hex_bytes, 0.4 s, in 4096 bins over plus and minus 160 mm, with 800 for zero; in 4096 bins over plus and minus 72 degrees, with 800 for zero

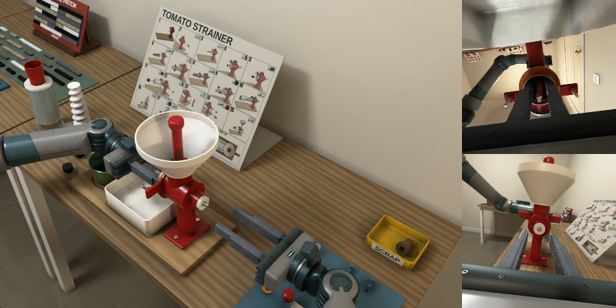R 12 732 640, -76 0 65, 65 0 76, 46. L -121 733 757, 75 0 -66, 66 0 75, 26. Base. Camera 888, 1 65 76, 100 -2 0

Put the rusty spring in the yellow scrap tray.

800800800800800800A327FF803808800800800FF3800800800
